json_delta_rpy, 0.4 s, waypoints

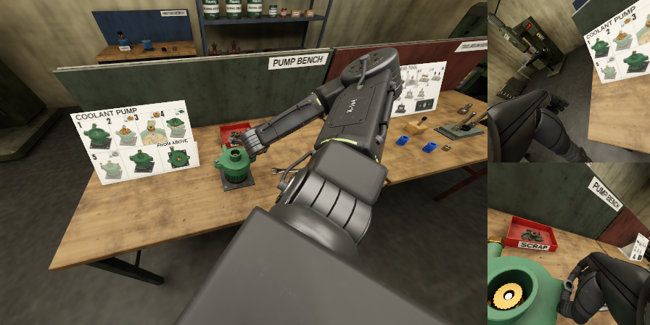R 335 -488 121, 18 -5 -98, 13 -99 7, 7, tips 15 25 90, 15 51 92, 6 38 52, -8 36 47, -18 35 43. L 560 102 305, 0 0 -100, -100 0 0, 81, tips 13 10 103, 18 -89 104, 3 -90 105, -11 -90 102, -24 -88 86. Base. Head -56 48. Camera 99 -67 598, 38 -56 -74, -83 -56 0

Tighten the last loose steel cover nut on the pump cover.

{"right": {"rotation": {"roll": -0.4, "pitch": 1.7, "yaw": 17.7}, "grip": 0.16, "thumb": {"thumb_x": -1.1, "thumb_y": -5.5, "thumb_z": 0.1}, "index": {"index_x": -0.5, "index_y": 5.6, "index_z": -0.8}, "middle": {"middle_x": 0.0, "middle_y": -0.5, "middle_z": 0.7}, "ring": {"ring_x": -0.1, "ring_y": -0.2, "ring_z": 0.5}, "little": {"little_x": 0.3, "little_y": 0.0, "little_z": 0.0}}, "left": {"position": {"x": -0.9, "y": 0.0, "z": -0.1}, "rotation": {"roll": -0.1, "pitch": -0.1, "yaw": 0.0}}, "base": {"forward": -0.1, "left": 0.0, "turn_left": 0.0}, "head": {"pan": 0.1, "tilt": 0.0}}
